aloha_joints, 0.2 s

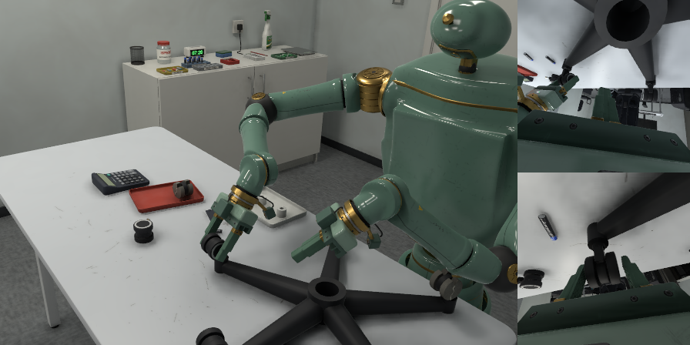R joints 84 50 -88 99 64 -76 92, 632 -283 69, 57 -10 -82, 17 99 0, 62. L joints 51 2 -41 99 53 -92 33, 586 -66 140, 53 -53 -67, 71 71 0, 0. Torso joints 229. Base. Camera 1234 456 698, -64 -64 -42, -72 70 3
[0.891, 0.028, -0.708, 1.729, 0.917, -1.605, 0.580, 0.00, 1.472, 0.871, -1.537, 1.732, 1.117, -1.333, 1.609, 0.57, 0.229, 0.000, 0.000, 0.000]

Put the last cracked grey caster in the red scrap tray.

[0.886, 0.034, -0.694, 1.776, 0.983, -1.732, 0.665, 0.36, 1.492, 0.894, -1.529, 1.789, 1.147, -1.381, 1.636, 0.57, 0.229, 0.000, 0.000, 0.000]
